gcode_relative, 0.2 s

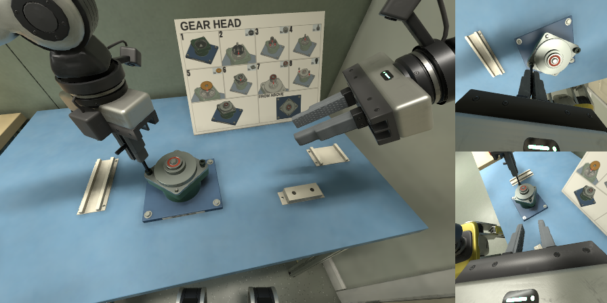R 329 -117 206, 12 76 -64, 99 -16 0, 30. L 335 159 143, 1 0 -100, -39 -92 0, 5. Base. Camera 118 -1 391, 66 0 -75, -1 -100 0

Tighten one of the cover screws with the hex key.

T2 G91 G1 X0.1 Y1.0 Z-0.1 A0.1 B0.0 C-23.4 S0.0
